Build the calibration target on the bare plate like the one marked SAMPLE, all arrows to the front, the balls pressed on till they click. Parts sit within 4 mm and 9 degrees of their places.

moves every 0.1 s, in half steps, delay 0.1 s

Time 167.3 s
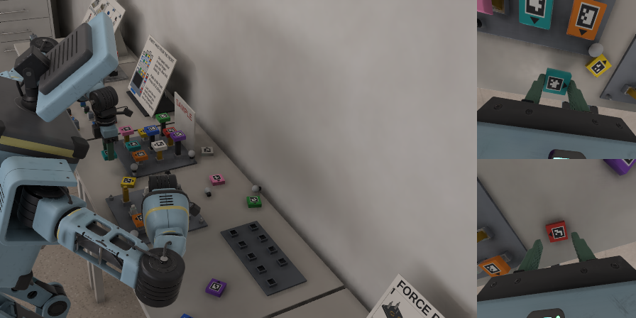C533 R467766536500600500535500406058e475713460 L407761646500600500542500409043e349691694

L523480450500536500500
L523480450500538500500
L524480451500538500500
L524480451500536500500e557478481
L524480448498536499500e557478478
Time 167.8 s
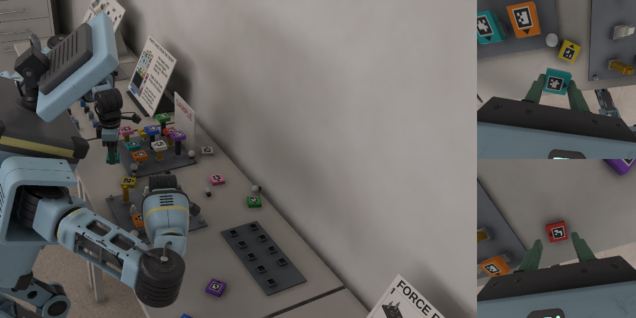C533 R467766536500600500535500406058e475712460 L415754630500600500505500400043e369686689

L524482448498536499500e556484475
L524486448499536502500e558488473
L526484449500536500500
L527488448500536500500
L527490448500536500500
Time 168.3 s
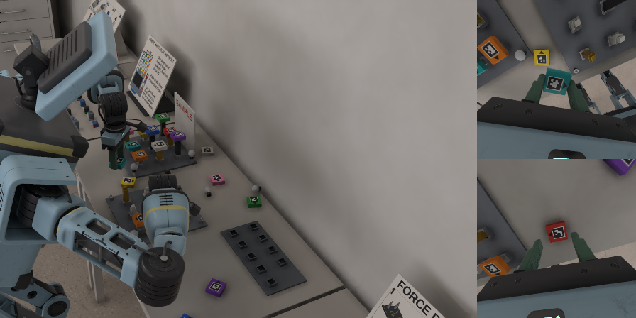C533 R467766536500600500535500406058e474712460 L421750618500600500474500404043e381683683

L527490448498536499500
L526492449498536499500
L526496449500536500500
L527498448500536500500e548496459
L527498448500536500500e544496458
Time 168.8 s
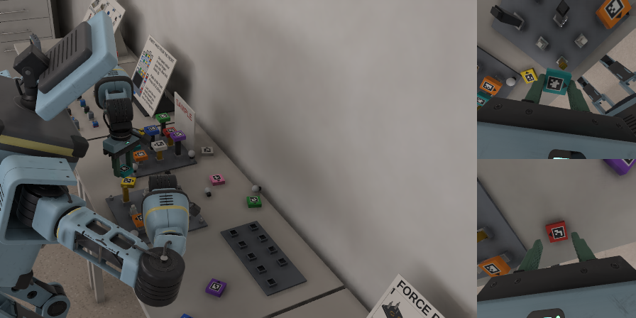C533 R467766536500600500535500406058e474712460 L428748603500600500442500419043e396682673

L526496449500536500500e541500458
L524496451500534500500e537502458
L522498454498532499500e532502461
L519498462498526499500
L516500472500520500500
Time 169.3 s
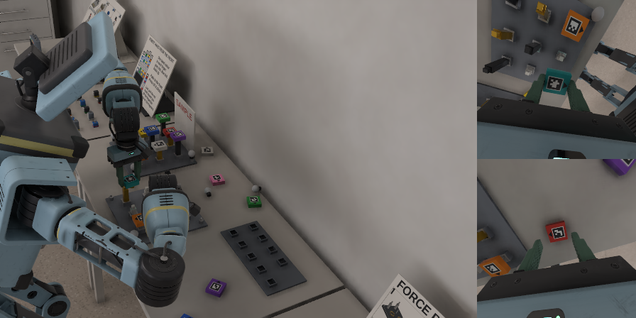C533 R467766536500600500535500406058e474712460 L435747589500600500418500442043e407682661

L512500481500514500500
L507500488500508500500
hold
hold
hold
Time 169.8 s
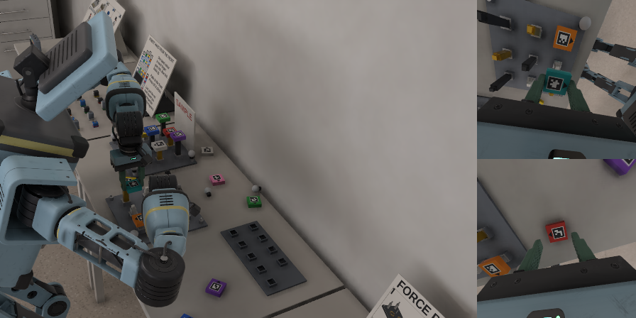C533 R467766536500600500535500406058e474712460 L438747585500600500412500452043e410682656

L498508499
L498518499500502500500
L498532499
L498544499
L498552499
